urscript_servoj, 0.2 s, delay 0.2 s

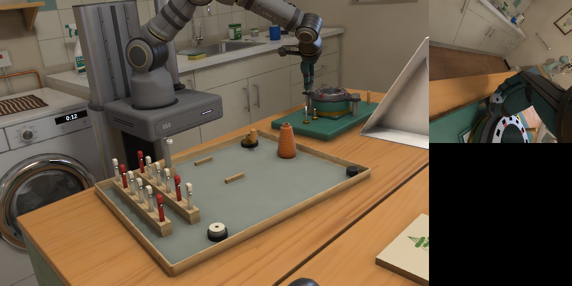R joints -25 42 18 82 32 57 -99, 370 377 963, -3 1 -100, -50 87 2, 19, tips 14 22 105, 18 54 105, 3 53 105. Torso joints 588. Base. Camera 1102 -629 1264, -72 59 -36, 66 75 -9
servoj([-0.4360, 0.7344, 0.3062, 1.4240, 0.5559, 1.0000, -1.7305])
rq_move(196)
set_thumb([0.014, 0.022, 0.105])
set_index([0.018, 0.054, 0.105])
set_middle([0.003, 0.053, 0.105])
set_torso([0.588])
set_base([0.000, 0.000, 0.0000])

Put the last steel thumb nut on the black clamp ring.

servoj([-0.4354, 0.7441, 0.3061, 1.4232, 0.5555, 0.9938, -1.7363])
rq_move(242)
set_thumb([0.015, 0.034, 0.102])
set_index([0.017, 0.047, 0.104])
set_middle([0.004, 0.050, 0.104])
